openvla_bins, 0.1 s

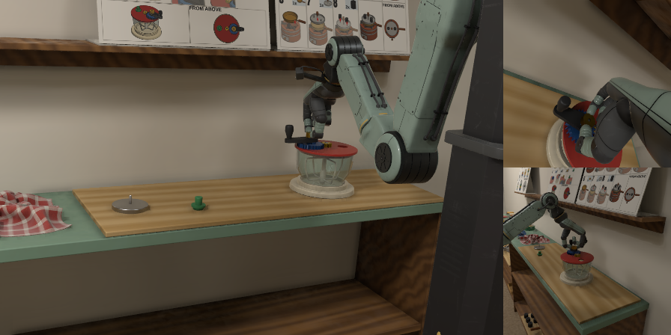R 153 -75 1636, -8 96 25, -15 -26 95, 11, tips 22 35 128, 24 76 130, 8 52 85, -13 48 75. Camera 1303, 7 -96 -25

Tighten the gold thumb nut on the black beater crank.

128 128 128 125 158 135 0 128 128 128 128 128 128 128 128 127 128 128 128
